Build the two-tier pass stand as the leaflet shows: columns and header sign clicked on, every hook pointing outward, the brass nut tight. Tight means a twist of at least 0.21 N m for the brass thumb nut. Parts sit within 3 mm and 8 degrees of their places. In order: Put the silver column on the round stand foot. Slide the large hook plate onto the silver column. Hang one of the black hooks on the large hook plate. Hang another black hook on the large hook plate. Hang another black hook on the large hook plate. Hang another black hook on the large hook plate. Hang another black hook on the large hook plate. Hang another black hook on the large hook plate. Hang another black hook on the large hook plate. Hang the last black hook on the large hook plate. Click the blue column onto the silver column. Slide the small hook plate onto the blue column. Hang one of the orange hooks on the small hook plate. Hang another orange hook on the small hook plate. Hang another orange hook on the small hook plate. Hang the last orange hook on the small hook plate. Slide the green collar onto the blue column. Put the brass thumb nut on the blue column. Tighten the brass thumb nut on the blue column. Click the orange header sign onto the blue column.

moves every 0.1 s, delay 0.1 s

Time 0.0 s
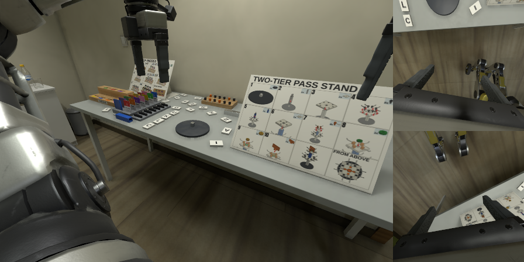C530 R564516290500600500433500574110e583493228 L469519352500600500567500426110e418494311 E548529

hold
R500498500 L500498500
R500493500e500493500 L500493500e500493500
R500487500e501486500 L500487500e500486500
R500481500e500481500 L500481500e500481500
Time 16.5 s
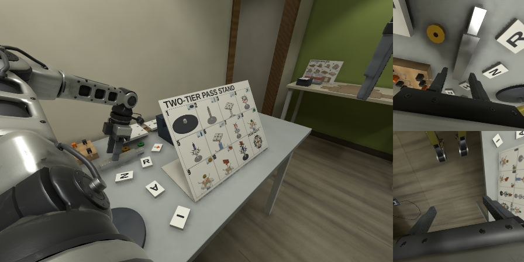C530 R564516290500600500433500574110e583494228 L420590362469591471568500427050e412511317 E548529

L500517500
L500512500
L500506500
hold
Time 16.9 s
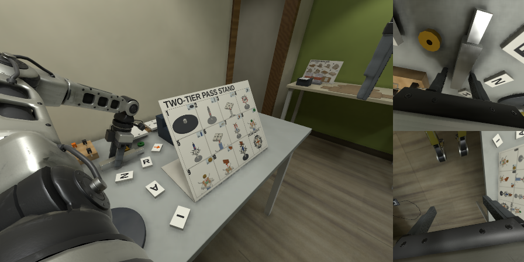C530 R564516290500600500433500574110e583494228 L420597362469591471568500427050e412514319 E548529

hold
L500500500500500500460
L500500500500500500460
L500500500500500500460
L500500500500500500490
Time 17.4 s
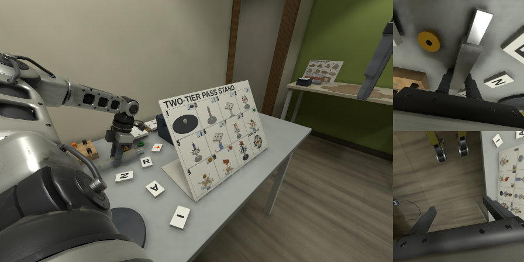C530 R564516290500600500433500574110e583494228 L420597362469591471568500427025e412514319 E548529

L500500500500500500490
L500500500500500500490
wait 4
L500495500
L501489501
L502481502500501499500
L503474503501502498500
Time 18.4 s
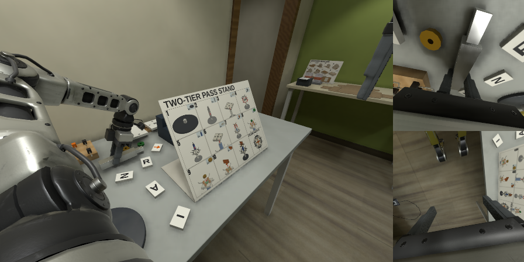C530 R564516290500600500433500574110e583494228 L420595362469591471568500427026e412513318 E548529

L508468507503506494500
L514465512504510490500
L520464519507514486500
L525464523509518483500
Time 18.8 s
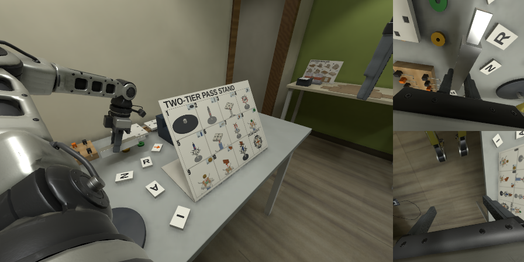C530 R564516290500600500433500574110e583494228 L423582365475594477561497421026e410509315 E548529

L526465524510519484500
L524469521509517486500
L518478516507512489500
L511486511505508493500
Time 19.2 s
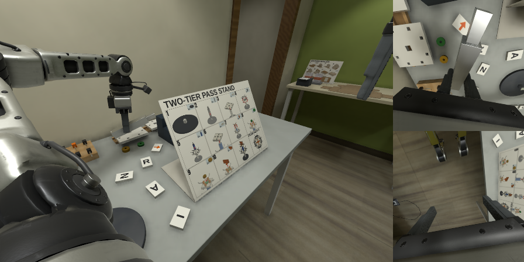C530 R564516290500600500433500574110e583494228 L434567375494600495537498407026e408509312 E548529

L505493505503504497500
hold
L500499500
hold
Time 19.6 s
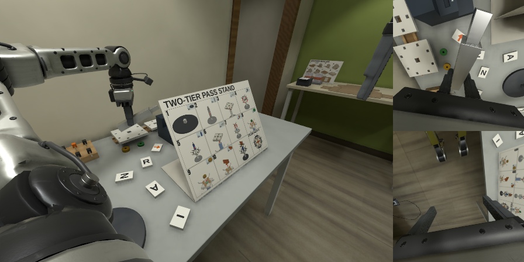C530 R564516290500600500433500574110e583494228 L437563378500600500530500405026e408510312 E548529

B499500501
B495500510
B489500526
L498500499 B482499544
R498500500 B477499557
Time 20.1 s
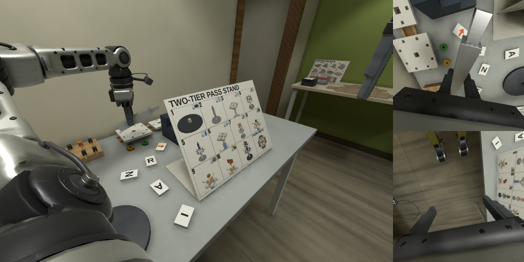C530 R564516290500600500433500574110e582494228 L437563378499600500530500405026e408510312 E548529

R498500500 L498499499 B474499562
B475499561
B478499553
B484499540
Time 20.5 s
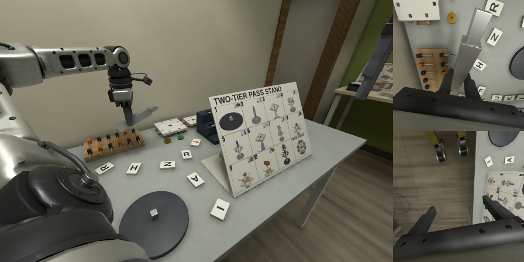C530 R563516290500600500433500574110e583494228 L436563378500600500530500405026e408510312 E548529

L502500500500500500500 B491499522
R502500500
L503500501
hold
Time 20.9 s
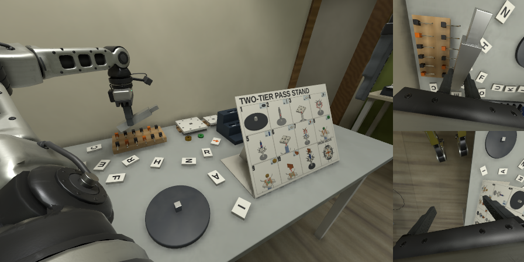C530 R564516290500600500433500574110e583494228 L437563378500600500530500405026e408510312 E548529

R500500499
R500500499
hold
hold
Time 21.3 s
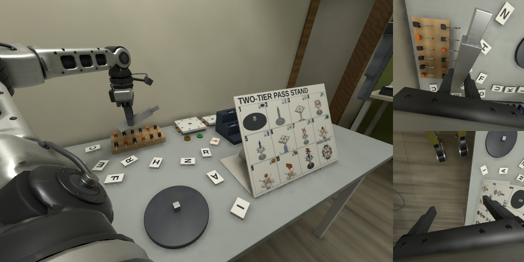C530 R564516289500600500433500574110e583494228 L437563378500600500530500405026e408510312 E548529

L505501493497504498500
L511502485494509496500
L519503474490516493500
L525504463486521490500
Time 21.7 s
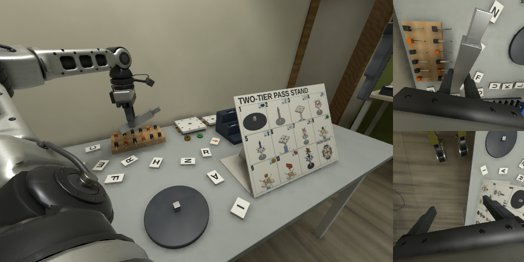C530 R564516289500600500433500574110e583494228 L440564374504600494521493403026e407511312 E548529

L530505456484525486500
L533505453483527483500
L534505452483527481500
L534504452484526479500
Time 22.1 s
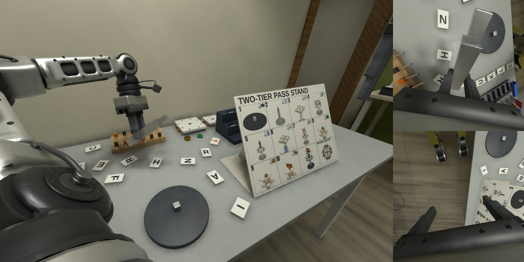C530 R564516289500600500433500574110e583494228 L454566355517593467480471406026e406515312 E548529

L534503452485525477500
L533503453487524475500
L533503453488522473500
L533503453488520471500
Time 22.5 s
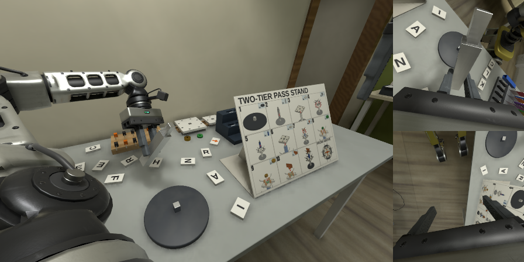C530 R564516289500600500433500574110e583494228 L468568334530575441438469428026e405519313 E548529

L532503455488518471500
L530504458490515472500
L524508467492511477500
L517511477495507483500
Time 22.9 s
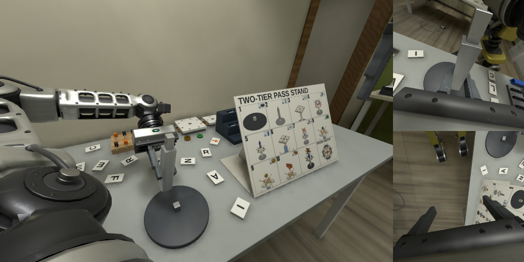C530 R564516289500600500433500574110e583494228 L481570316539550423413491451026e405524315 E548529

L509512487497504490500
L503510495
L500506499
L500502500
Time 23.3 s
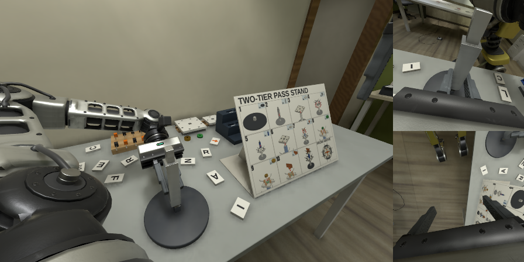C530 R564516289500600500433500574110e583494228 L485574311540542419410500456026e407527317 E548529

hold
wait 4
L501500502
L503501503
hold
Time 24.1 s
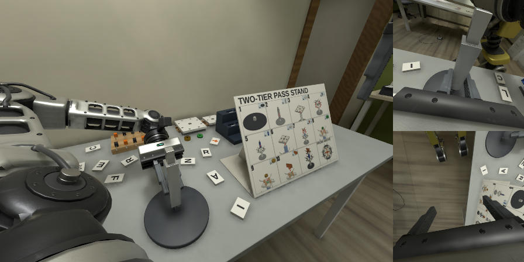C530 R564516289500600500433500574110e583494228 L485575311540542419410500455026e407527318 E548529

L501501501
L500503501
L500506500
L500507500
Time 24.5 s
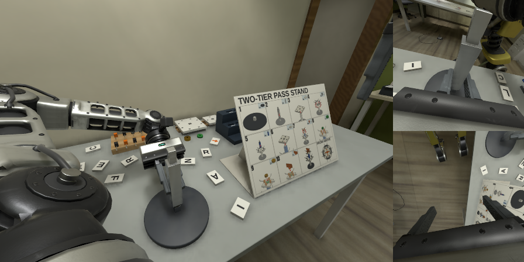C530 R564516289500600500433500574110e583494228 L485576312540542419410500456026e407528318 E548529

L500507500
L500507500
L500507500
hold
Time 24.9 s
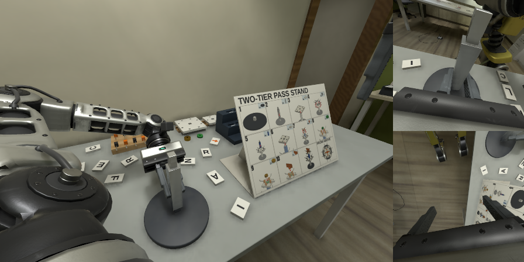C530 R564516289500600500433500574110e583494228 L486579312540542419410500455026e408529319 E548529

L500501500
hold
hold
L500506500
L500511500
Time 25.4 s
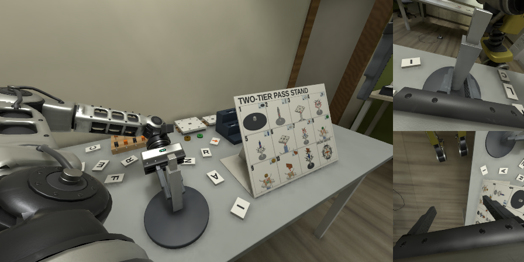C530 R564516289500600500433500574110e583494228 L486580312540542419410500455026e408529319 E548529

L500510500
L500506500
L500504500
R500500500 L500505500
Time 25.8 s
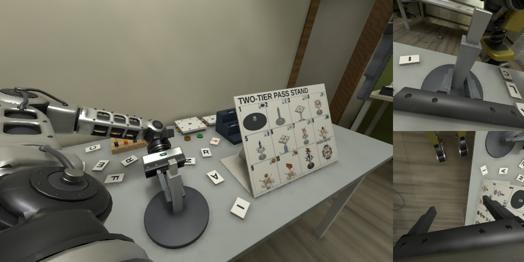C530 R564516290500600500433500574110e583494228 L486583312540542419410500456026e409530320 E548529

hold
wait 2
L500502500
L500499500
L500498500
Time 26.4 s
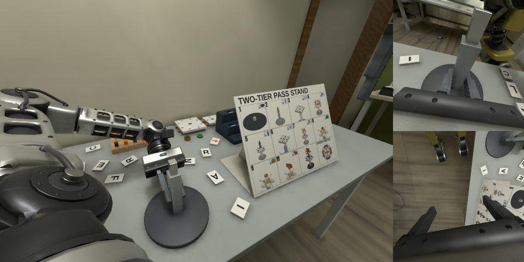C530 R564516289500600500433500574110e583494228 L486583312540542419410500456026e409530320 E548529

hold
hold
L500498500500500501521
hold
hold
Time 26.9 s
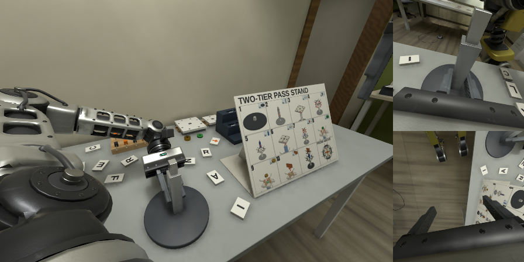C530 R564515289500600500433500574110e583494228 L486583312540542418410500456040e409530320 E548529

hold
hold
hold
L497498505500500500518
L495495511
